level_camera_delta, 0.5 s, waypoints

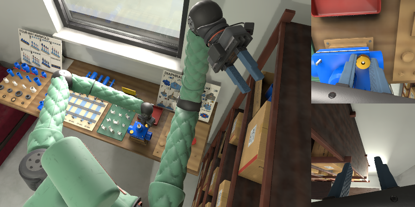R 216 392 314, 41 13 -90, 19 -98 -5, 40. L -49 1367 709, 0 100 0, 80 0 -60, 23. Base. Camera 1482, 1 84 55, 100 -1 0

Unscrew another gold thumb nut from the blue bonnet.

R500500500 L500500500500370500491 B500500500
